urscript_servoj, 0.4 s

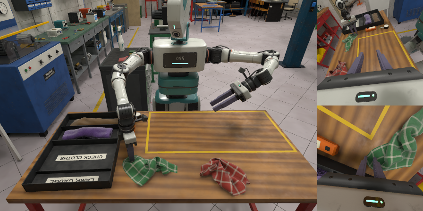R joints 93 20 -110 39 -74 80 -94, 637 -264 834, 0 0 -100, 94 35 0, 22. L joints 98 65 -96 100 -38 60 -71, 468 150 1006, 5 -82 -57, -100 -1 -9, 50. Torso joints 307. Base. Camera 1299 -106 1535, -85 -2 -53, -1 100 -2
servoj([1.6162, 0.3542, -1.9217, 0.6806, -1.2833, 1.3944, -1.6344]) # right
rq_move(211) # right
servoj([1.7132, 1.1408, -1.6826, 1.7461, -0.6675, 1.0432, -1.2450]) # left
rq_move(155) # left
set_torso([0.307])
set_base([0.000, 0.000, 0.0000])

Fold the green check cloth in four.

servoj([1.6073, 0.3445, -1.9231, 0.6617, -1.2815, 1.3989, -1.6429]) # right
rq_move(221) # right
servoj([1.7136, 1.1387, -1.6826, 1.7442, -0.6675, 1.0438, -1.2442]) # left
set_base([0.000, 0.000, -0.0001])
